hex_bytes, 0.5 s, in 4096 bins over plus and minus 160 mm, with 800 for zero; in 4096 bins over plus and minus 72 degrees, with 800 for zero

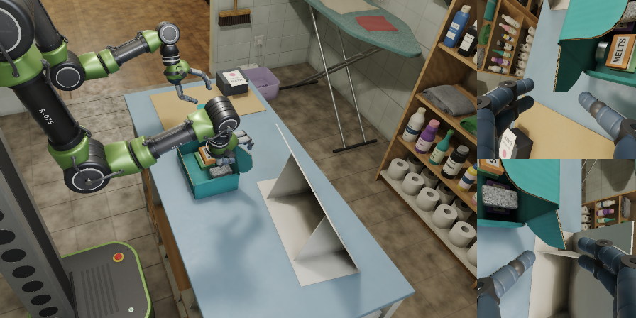R 46 797 865, 45 72 53, 65 -67 36, 50, tips 0 -34 146, 12 33 147, -12 33 147. L -90 800 1174, 71 70 -6, -64 61 -47, 52, tips 0 35 145, 12 -34 146, -12 -34 147. Base. Camera 1025, 4 69 72, 100 -6 0

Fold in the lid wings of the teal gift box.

7FF7DBA7F8498297A9ABA80083B7FF8007B77FF8007AC7FF8078B4A1E79480A785A528007B67FA8008357FA80083E7FB800800800
